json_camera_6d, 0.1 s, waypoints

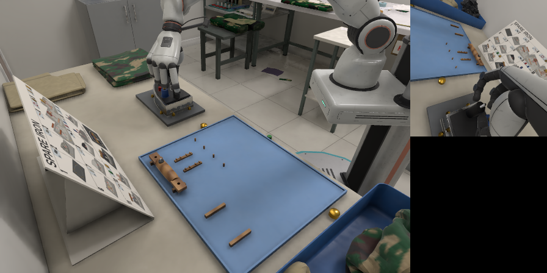R -109 -168 955, 2 79 61, -25 60 -76, 8, tips 9 45 155, 39 86 156, 9 63 99, -14 59 88, -30 57 79. Base. Camera 551, -2 -79 -61
{"arm": {"position": [-0.109, -0.168, 0.955], "rotation": [0.969, 0.139, -0.206, -0.248, 0.595, -0.764], "gripper": 0.008, "thumb": [0.009, 0.045, 0.155], "index": [0.039, 0.086, 0.156], "middle": [0.009, 0.063, 0.099], "ring": [-0.014, 0.059, 0.088], "little": [-0.030, 0.057, 0.079]}, "base": [0.000, 0.000, 0.000]}

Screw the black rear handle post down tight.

{"arm": {"position": [-0.109, -0.169, 0.955], "rotation": [0.968, 0.139, -0.208, -0.250, 0.595, -0.764], "gripper": 0.000, "thumb": [0.014, 0.056, 0.153], "index": [0.036, 0.075, 0.153], "middle": [0.009, 0.063, 0.099], "ring": [-0.014, 0.059, 0.088], "little": [-0.030, 0.057, 0.079]}, "base": [0.000, 0.000, 0.000]}
